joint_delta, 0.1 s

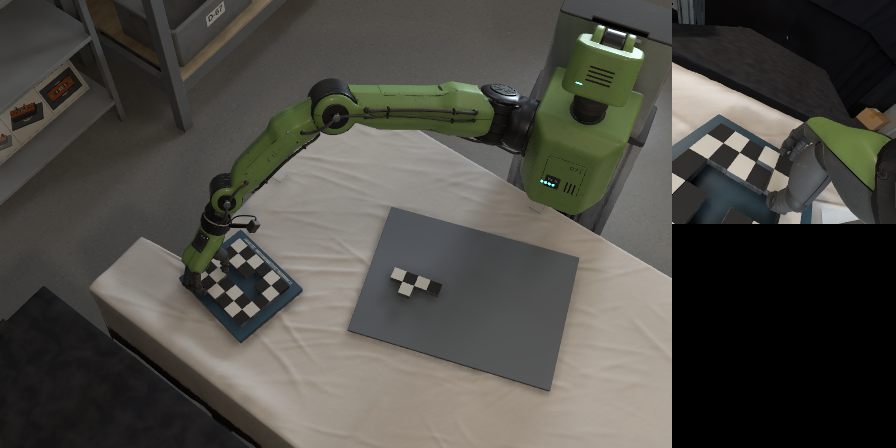R joints -59 121 57 24 142, 535 -618 40, 2 11 -99, 93 -36 -2, 51, tips 15 13 124, 24 78 125, 6 78 125, -10 43 56. Torso joints 510. Base. Camera 1220 29 1753, -46 -23 -86, -42 91 -1

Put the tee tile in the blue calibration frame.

R502499502499498486t501516498i500493499m500493498r500500500 T498 B500500500
